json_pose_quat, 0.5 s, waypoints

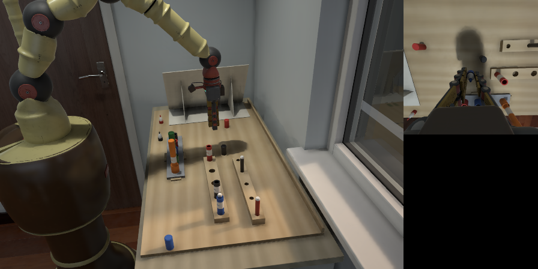R 655 96 136, 1 0 -100, 0 -100 0, 20. Base. Camera 526 -1025 732, 6 87 -49, 99 -10 -7
{"arm": {"position": [0.655, 0.096, 0.136], "rotation": [0.002, -1.000, -0.001, -0.004], "gripper": 0.020}, "base": [0.000, 0.000, 0.000]}

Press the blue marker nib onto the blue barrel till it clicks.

{"arm": {"position": [0.633, -0.106, 0.159], "rotation": [-0.001, -1.000, -0.001, -0.001], "gripper": 0.010}}
